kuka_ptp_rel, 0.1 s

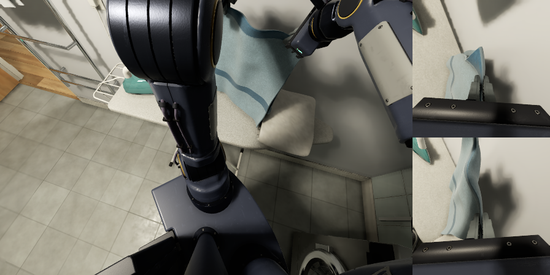R joints -51 51 18 52 -19 52 -56, 410 348 1290, 25 66 -71, 79 29 54, 5. L joints 82 -17 31 90 -2 54 61, 331 562 1291, 38 43 -82, 81 26 52, 5. Torso joints 588. Camera 1 57 1584, 20 39 -90, 89 -46 0

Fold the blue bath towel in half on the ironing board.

R: PTP_REL {A1 0.74, A2 1.35, A3 1.39, A4 -1.03, A5 -0.20, A6 -1.69, A7 -3.65}
R: GRIP(0.0)
L: PTP_REL {A1 0.11, A2 -1.38, A3 -1.69, A4 2.50, A5 1.52, A6 -3.83, A7 1.16}
L: GRIP(0.0)
